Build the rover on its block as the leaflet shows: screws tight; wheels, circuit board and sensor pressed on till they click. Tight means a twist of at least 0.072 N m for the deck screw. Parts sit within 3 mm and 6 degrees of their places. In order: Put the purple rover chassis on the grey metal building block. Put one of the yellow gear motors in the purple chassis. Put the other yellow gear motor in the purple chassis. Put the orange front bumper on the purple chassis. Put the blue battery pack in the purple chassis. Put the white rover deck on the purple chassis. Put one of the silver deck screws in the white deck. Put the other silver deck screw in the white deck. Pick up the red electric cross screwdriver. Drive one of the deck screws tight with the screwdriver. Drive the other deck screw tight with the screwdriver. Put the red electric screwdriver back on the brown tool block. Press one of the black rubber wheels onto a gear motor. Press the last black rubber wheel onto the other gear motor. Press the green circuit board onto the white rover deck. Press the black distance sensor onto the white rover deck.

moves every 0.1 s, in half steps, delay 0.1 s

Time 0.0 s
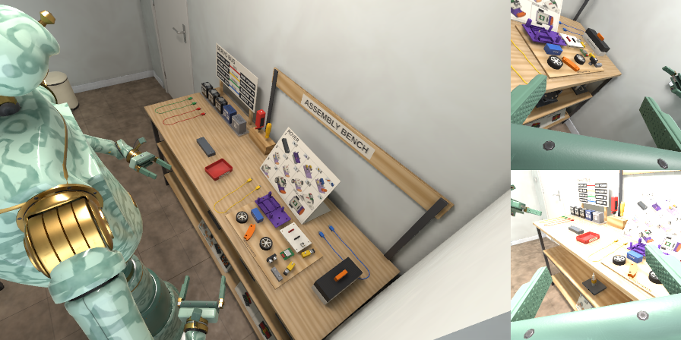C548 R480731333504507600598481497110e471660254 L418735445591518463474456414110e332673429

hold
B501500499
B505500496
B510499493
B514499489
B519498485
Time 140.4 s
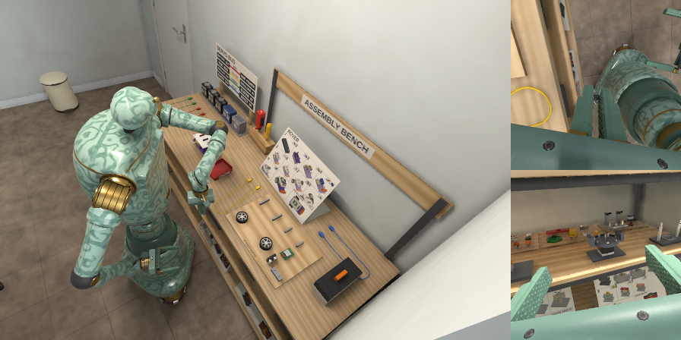C548 R431827394597507523524481405110e362761348 L456777426503599484402500480008e469717508

B476543476
B477541476
B478538478
B480536480
B482533481
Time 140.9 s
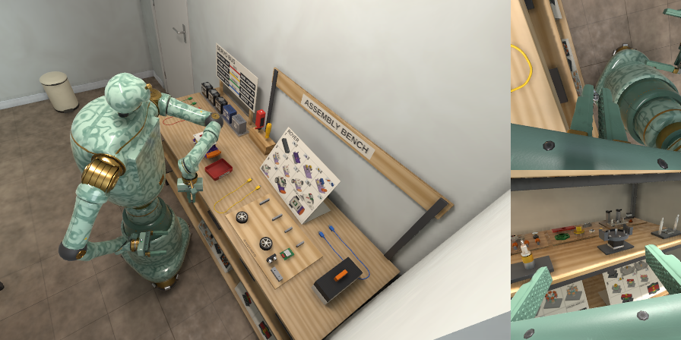C548 R414826412599507515516481403110e343761372 L443777442502599484401500488008e463717522

B483530483
B485526485
B487522487
B489519489
B491516491
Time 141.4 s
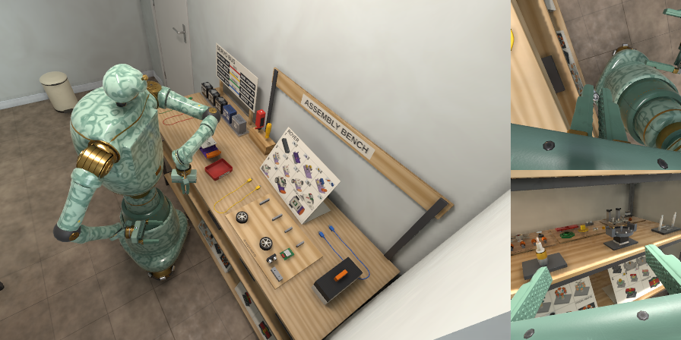C548 R405826425599507509510481402110e331761387 L435777453501599484400500494008e459717530

B493512493
B495508495
hold
hold
hold
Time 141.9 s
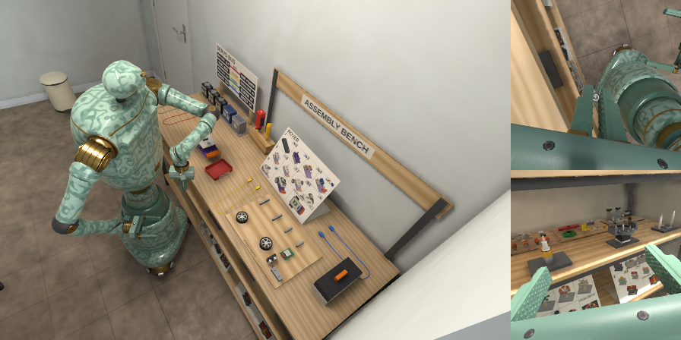C548 R401826429599507507508481402110e328761392 L432777457500599484400500496008e458717533

hold
hold
L520480512499500498500
L544462524499502496500
L562448542496502491500
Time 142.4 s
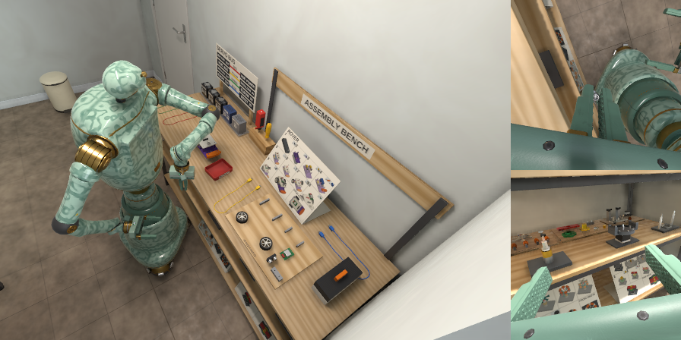C548 R402827429599507507509481402110e328761392 L435775458501599484400501496008e460714537

L570446556495502487500
L567448572496502484500
L563456583498502484500
L556468592502500482500
L548478599504500483500
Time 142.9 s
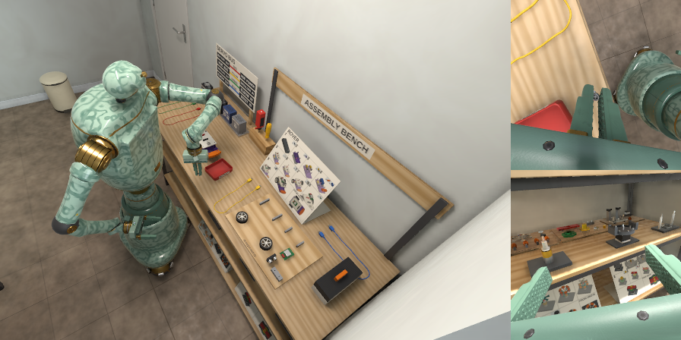C548 R402826429599507507509481402110e328761392 L452762475514597479401514498008e461703560

L537486606508502488500
L529492611510502492500
L521500612510502498500
L514504613509504505500
L504508614507506512500
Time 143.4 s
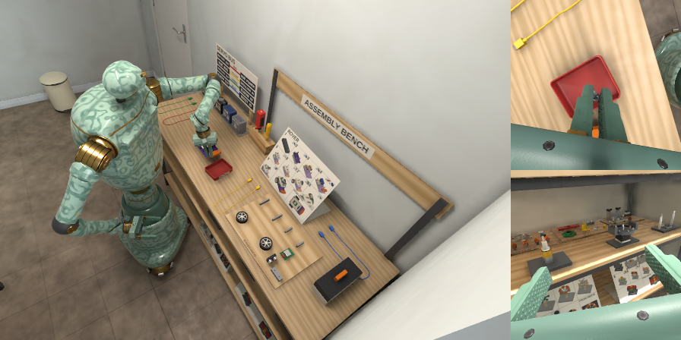C548 R402826429599507507509481402110e328761392 L461759504521597485402521501008e452699587

L495512612507506517500
L477518606504508520500
L459526598500508522500
L447538583497508519500
L446546564496506517500
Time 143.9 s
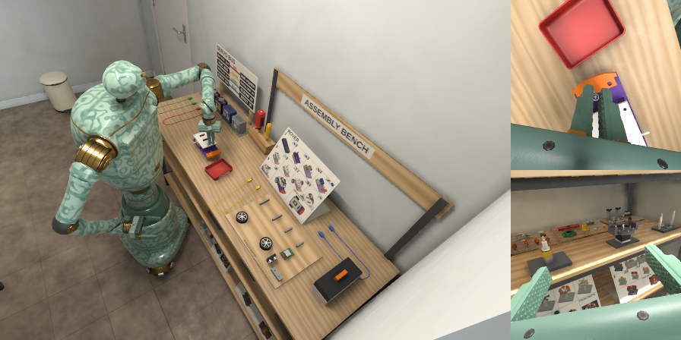C548 R402826429599507507509481402110e328761392 L456764531505599486400506508008e432701611

L463546536
L482538516500502504500
L493522505
L499508503
hold
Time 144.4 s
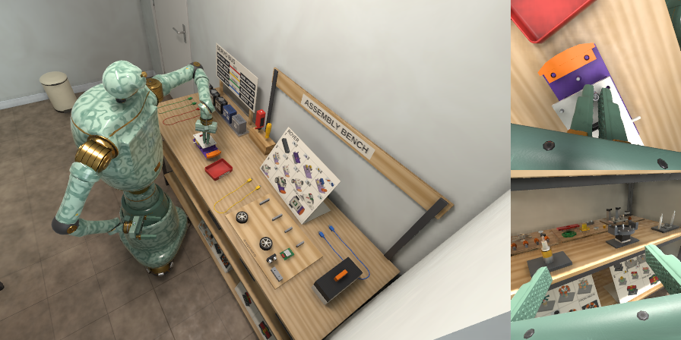C548 R402826429599507507509481402110e328761392 L449773538498599484401500511008e427705615

hold
L486500501
L473504502
L477510501
L487514499
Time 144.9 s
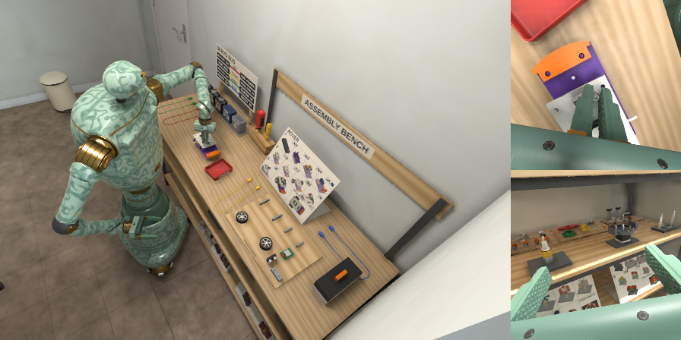C548 R402826429599507507509481402110e328761392 L446774539498599484401500510008e425705616

L496510500
hold
L498500501
hold
hold
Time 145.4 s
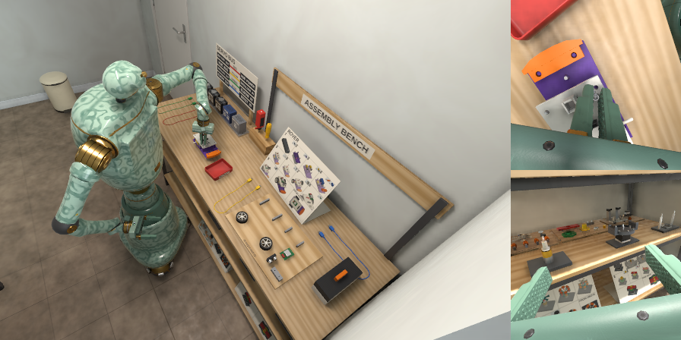C548 R402826429599507507509481402110e328761392 L445776539498599484401500511008e425706616

L500502500
L500506500
L500510500
L500512500
L500500500
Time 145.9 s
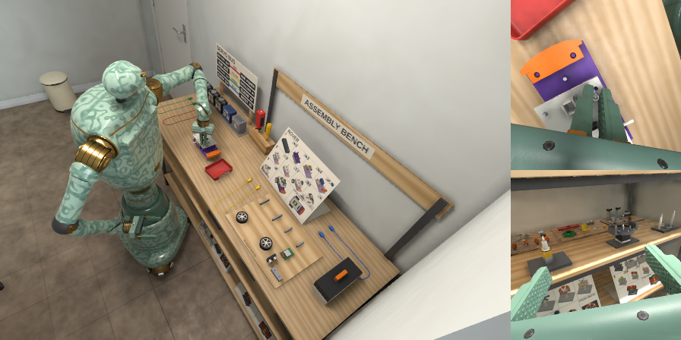C548 R401826429599507507509481402110e328761392 L445777539498599484401500511008e425706615

hold
hold
hold
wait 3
L498498501
L498496501
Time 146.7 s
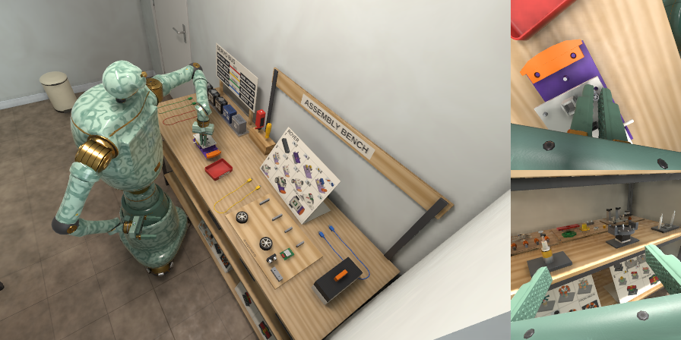C548 R402826429599507507509481402110e328761392 L445777539498599484401500511008e425706616

hold
hold
L500504500
L500508500
L500508500
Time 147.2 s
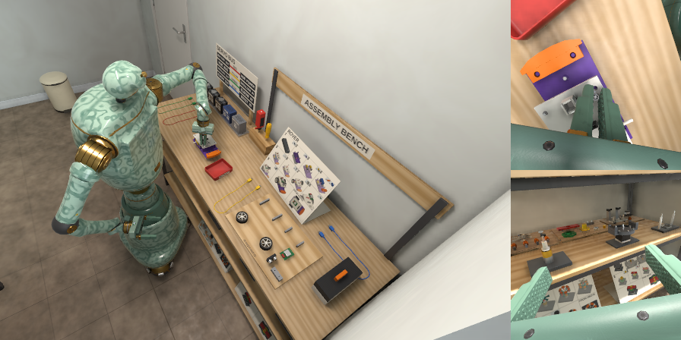C548 R402826429599507507509481402110e328761392 L445777539498599484401500510008e425706616

L500500500
hold
hold
hold
hold
hold
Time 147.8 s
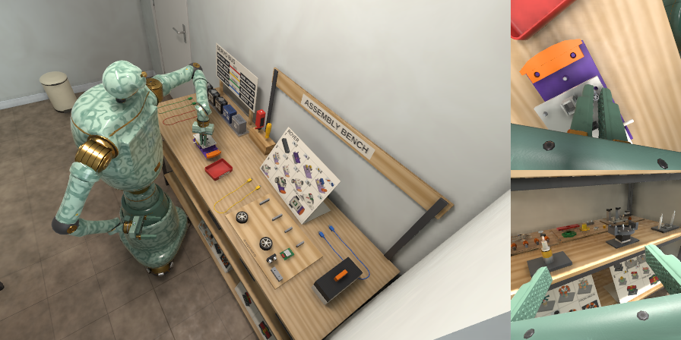C548 R402826429599507507509481402110e328761392 L445777539498599484401500510008e425706616

hold
L500498500
L500496500
hold
L500500500
L500504500
L500508500
L500510500
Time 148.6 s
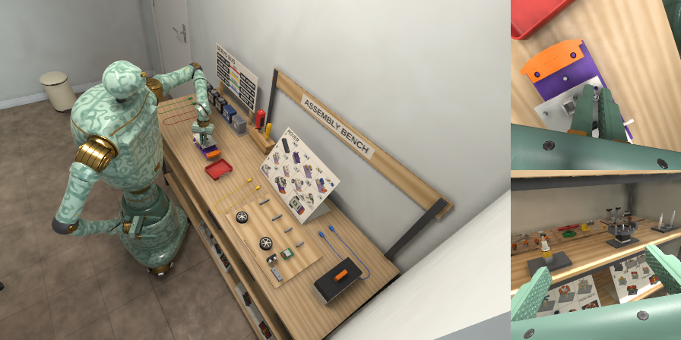C548 R402826429599507507509481402110e328761392 L445777539498599484401500511008e425706615

L500500500
hold
hold
hold
hold
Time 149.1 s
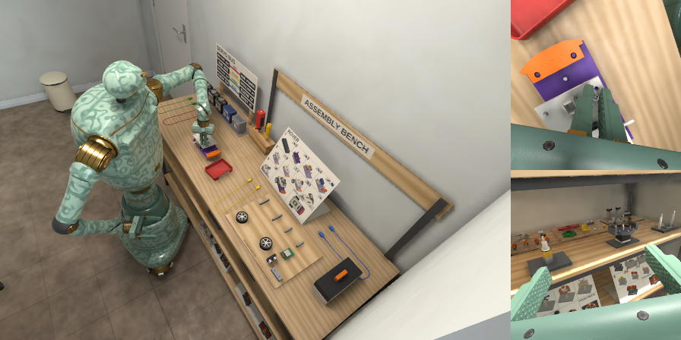C548 R402826429599507507509481402110e328761392 L445777539498599484401500510008e425706615

hold
L500498500
hold
L498496501
L498498501503500501500
L498502501
L499506498
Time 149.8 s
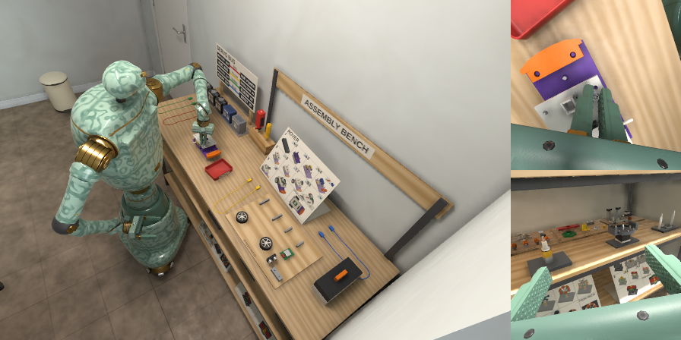C548 R402826429599507507509481402110e328761392 L444777539497599485401499511008e426706615

L500508500
L500500500
hold
hold
hold
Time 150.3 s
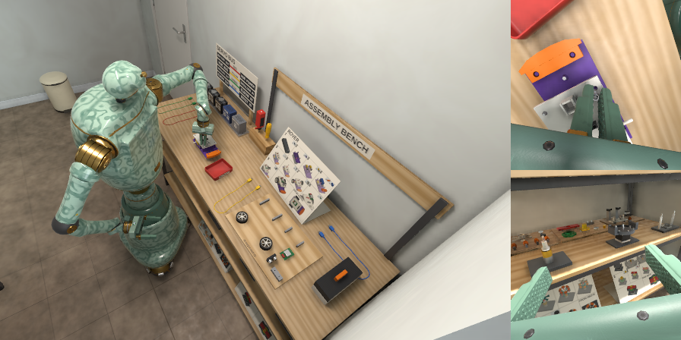C548 R402826429599507507509481402110e328761392 L444777539497599485401499510008e426706615

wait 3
L498498501
L500496500
L502496499497498499500
L502500499
L500504500497500499500
L500508500
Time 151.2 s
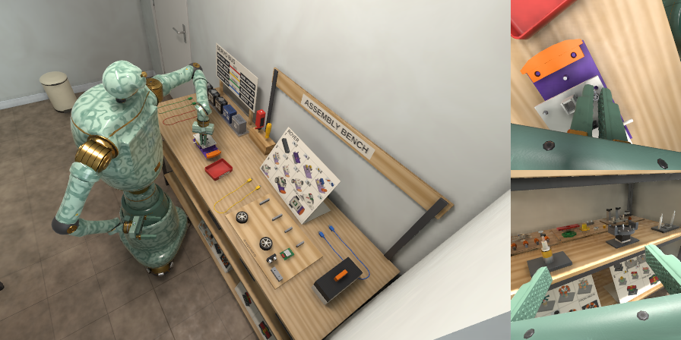C548 R402826429599507507509481402110e328761392 L445777539498599484400500510008e425706616

L500508500
L500500500
hold
hold
hold
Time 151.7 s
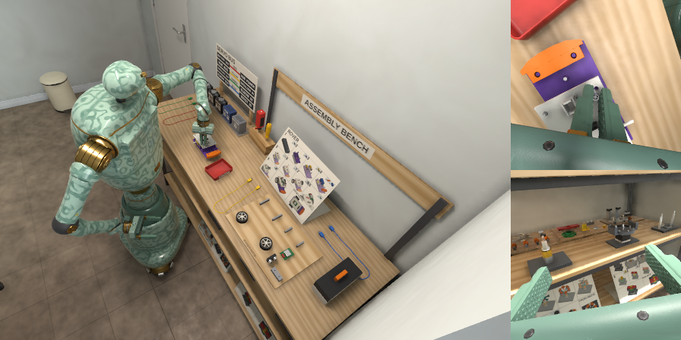C548 R402826429599507507509481402110e328761392 L445777539498599483400500510008e425706616

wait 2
L500498500
hold
L500498500
L500498500502500499500
L499500503
L499504503
L500508500
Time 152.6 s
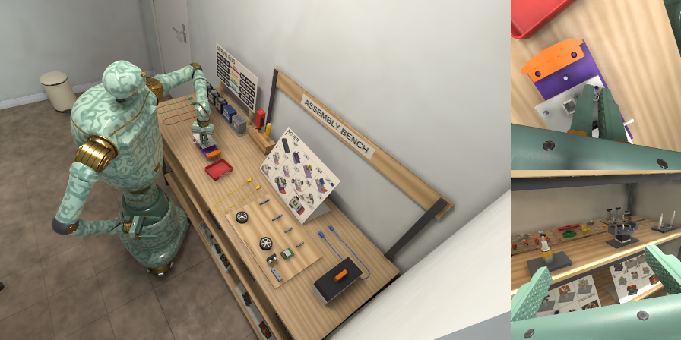C548 R402826429599507507509481402110e328761392 L445777539498599484401500510008e425706616

L500500500
hold
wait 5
L500498500
hold
L499498498501502502500
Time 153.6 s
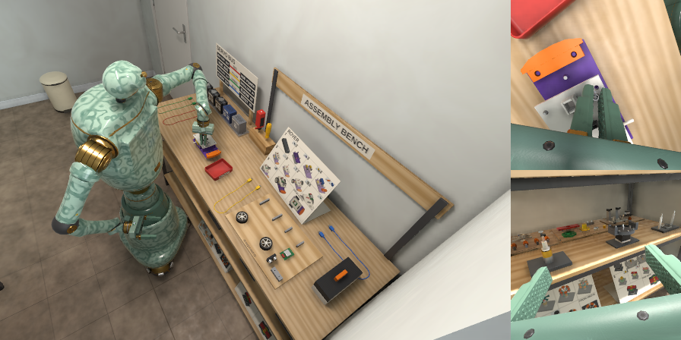C548 R402826429599507507509481402110e328761392 L445777539498599484401500510008e425706616

L499498496
L499500496
L499506498
L500508500
L500500500
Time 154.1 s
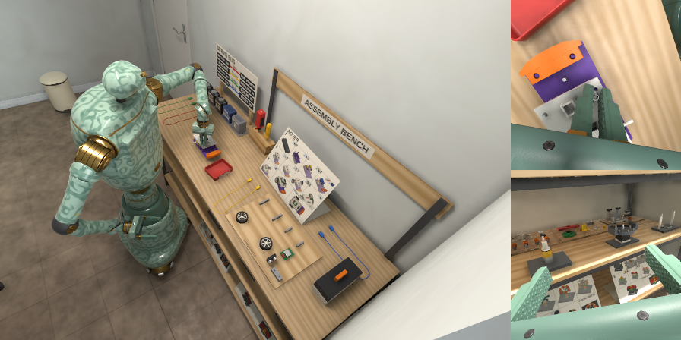C548 R401826429599507507509481402110e328761392 L445777538498599484401499511008e426706615

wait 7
L500502500
L500504500
hold
hold
hold
hold
hold
L499504498
L498504501
hold
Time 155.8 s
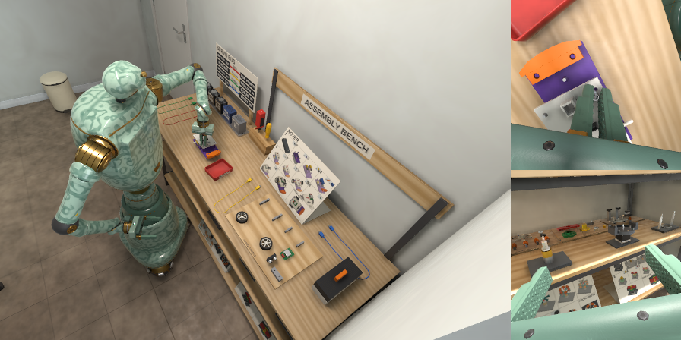C548 R402826429599507507509481402110e328761392 L445777538498599484401499511008e426707615

L499504503
L501504504
hold
L501504502
L502504499
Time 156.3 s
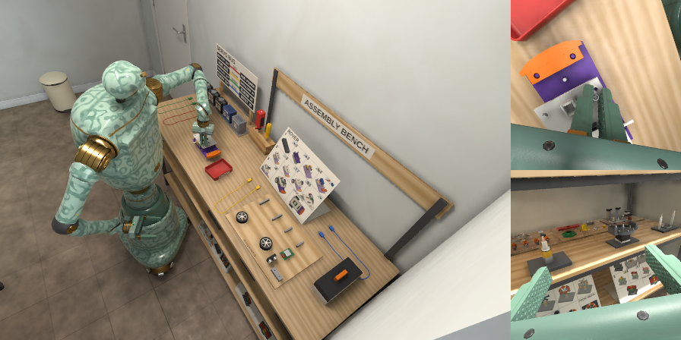C548 R401826429599507507509481402110e328761392 L445777538497599484401499511008e425706615

L504506499
L502504499
L501504497
L500504496
L499504496
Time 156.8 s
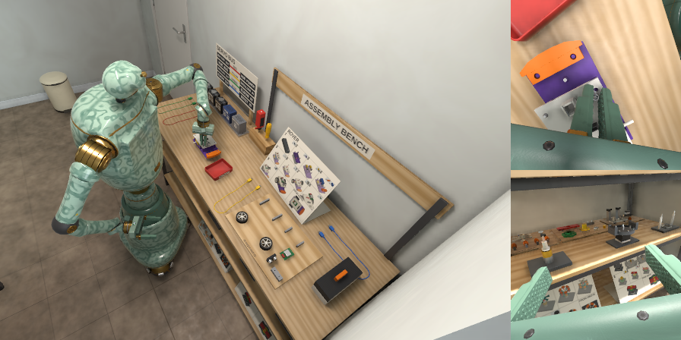C548 R402826429599507507509481402110e328761392 L445777538497599485401499511008e426707615

L495504498
L494504500
L494504502
hold
L498504501
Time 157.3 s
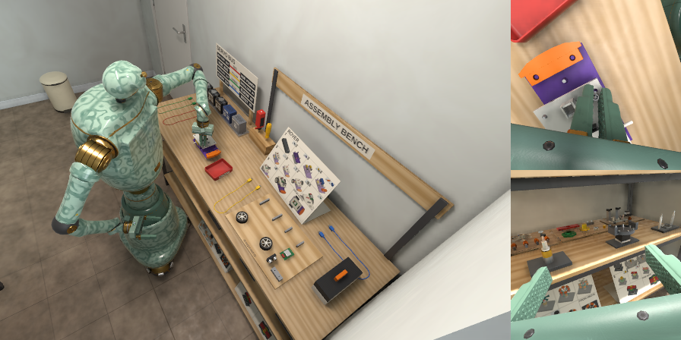C548 R402826429599507507509481402110e328761392 L444777538498599484401500511008e426707615

hold
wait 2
L499504503
L498506505
L496504506
L496504506
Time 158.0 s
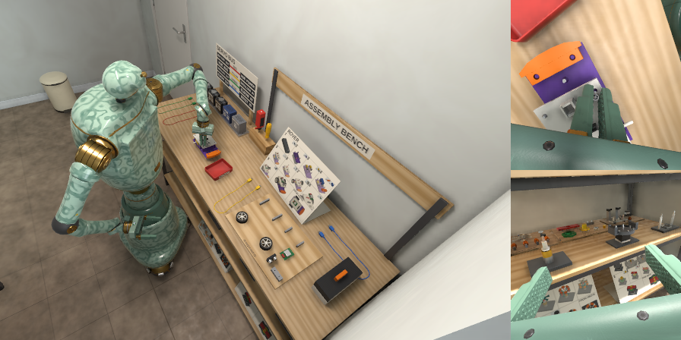C548 R402826429599507507509481402110e328761392 L444777538498599484401500511008e425707615

L498506507
L500504506
L501504504
L505504502
L506504500500500500500
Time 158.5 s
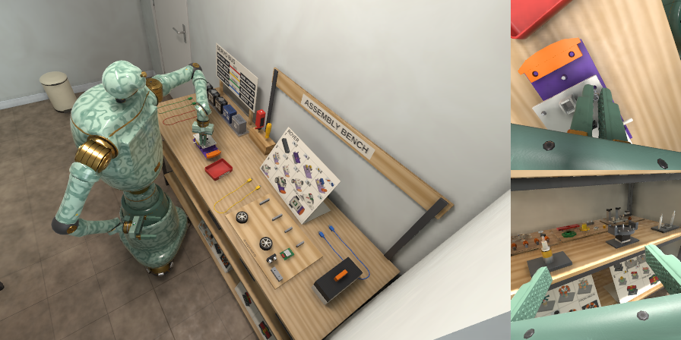C548 R401826429599507507509481402110e328761392 L444777539497599484401499511008e425707616

L506506498
L506504498
L505504496
L504504494
L502504495
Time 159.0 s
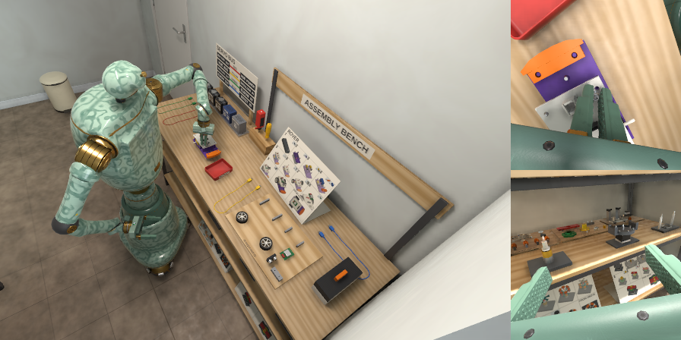C548 R402826429599507507509481402110e328761392 L445777539497599484401499511008e426707615

hold
L499504496
L497504497
L497504497
L497504497
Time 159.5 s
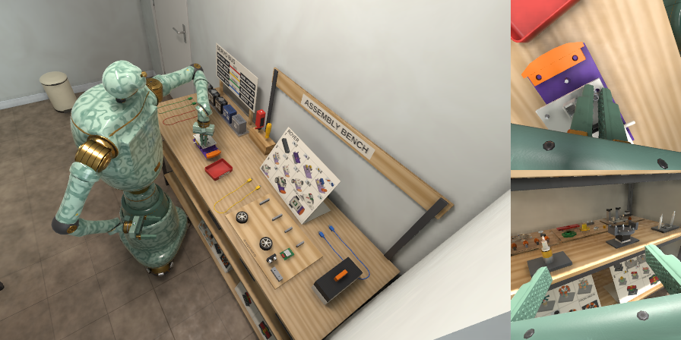C548 R402826429599507507509481402110e328761392 L445777538498599484401499511008e426707615

L495504498
hold
L500506500
L500506500
hold
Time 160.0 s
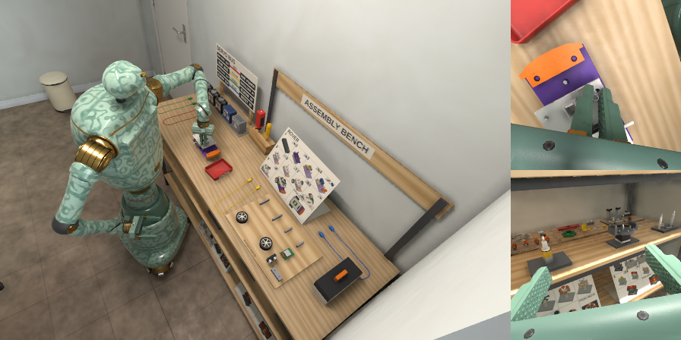C548 R401826429599507507509481402110e328761392 L445777538498599484401499511008e426707615

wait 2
L498506501
L496504500
L494504500
L493504503
L493506503
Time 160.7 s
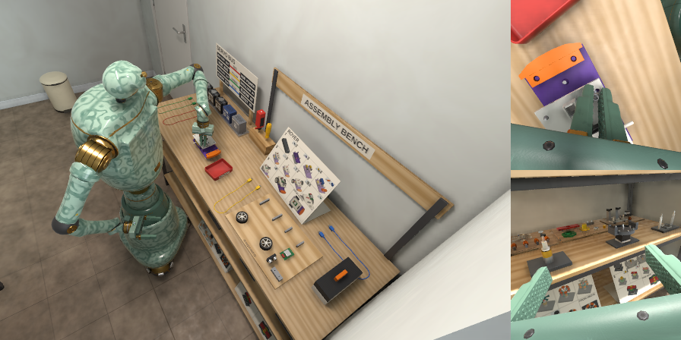C548 R402826429599507507509481402110e328761392 L444777538498599484401500511008e426707615

L493506503
L493504505
L497504503
hold
L500506500
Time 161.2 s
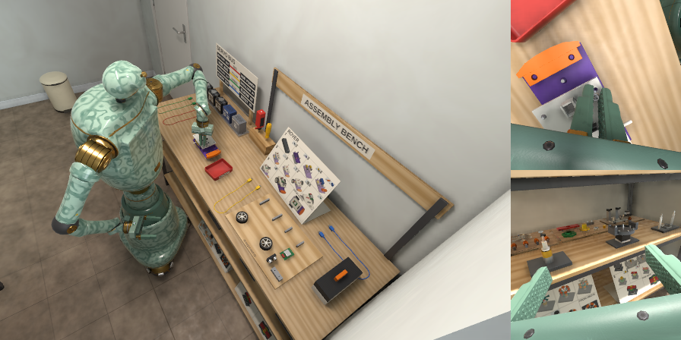C548 R402826429599507507509481402110e328761392 L444777538498599484401500511008e426707615

hold
L498504501
L499504503
L500504504
L498506505
L496506506
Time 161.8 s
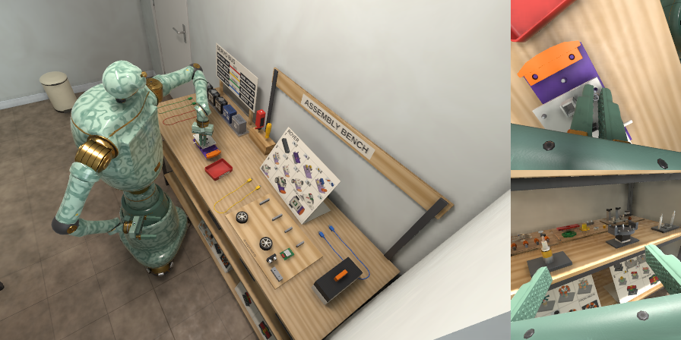C548 R402826429599507507509481402110e328761392 L444777538498599484401500511008e425707616

hold
L496504506
L498504505
L500506504
L503506503
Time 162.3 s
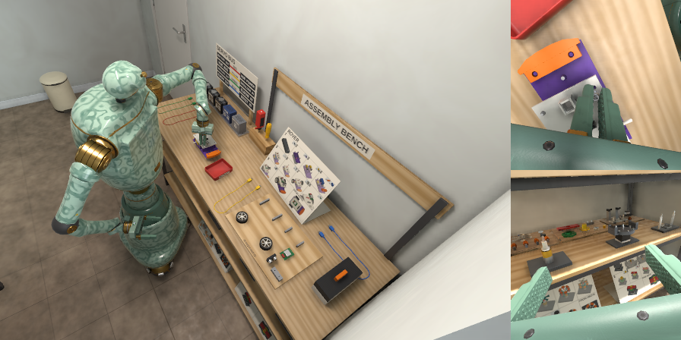C548 R402826429599507507509481402110e328761392 L444777539498599484401500511008e424707616

L503504503
L505504502
L506504500
L506506500
L506504500
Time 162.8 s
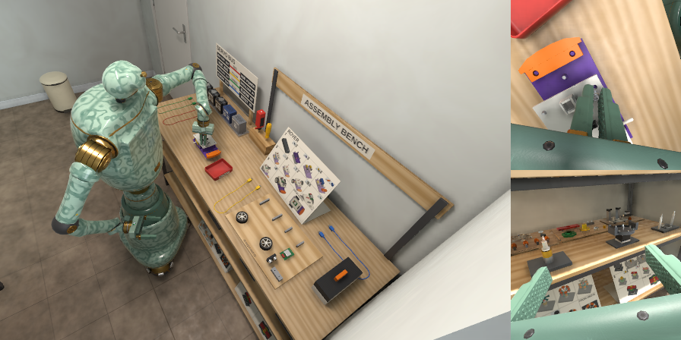C548 R401826429599507507509481402110e328761392 L445777539497599484401499511008e425707616

L506504498
L505504496
L504504494
hold
L501504497
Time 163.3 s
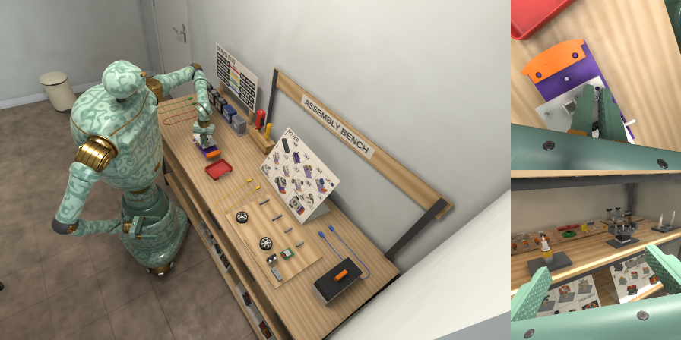C548 R401826429599507507509481402110e328761392 L445777539497599484401499511008e426707615

L499504496
hold
L499504496
L498504494
L496504495
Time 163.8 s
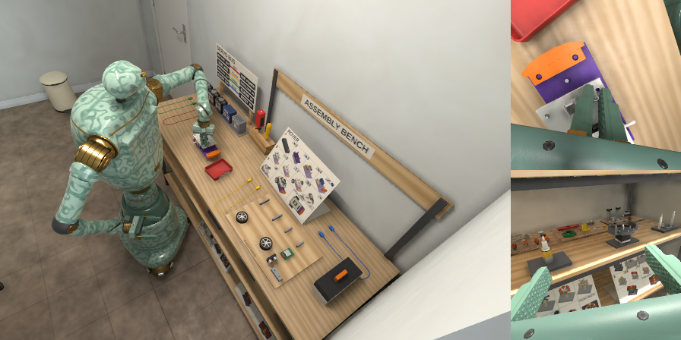C548 R402826429599507507509481402110e328761392 L445777538498599484401499511008e427707615

hold
L497504499
hold
L498506501
hold
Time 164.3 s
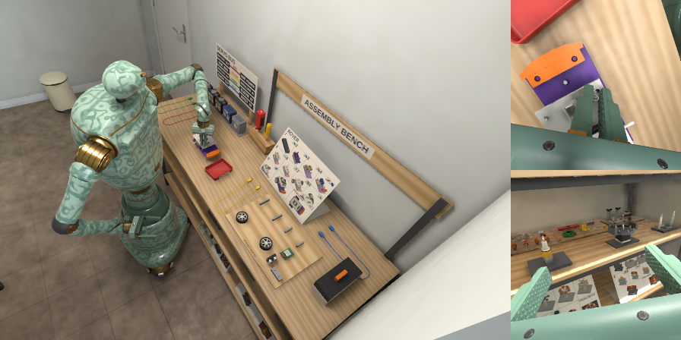C548 R401826429599507507509481402110e328761392 L445777538498599484401500511008e426707615

L498504501
hold
hold
L496504501
L494504500
L492506501
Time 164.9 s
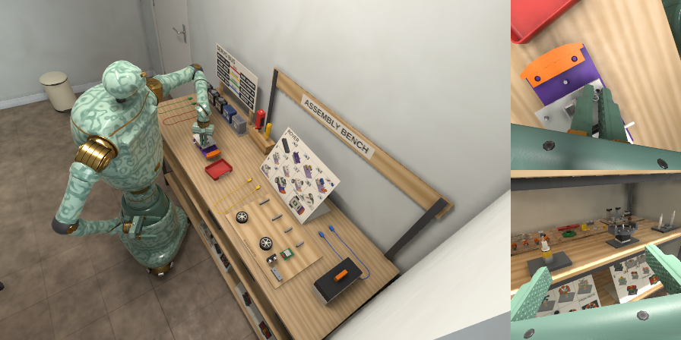C548 R402826429599507507509481402110e328761392 L445777538498599484401500511008e426707615

hold
L494504502
L496504501
L498504501
hold
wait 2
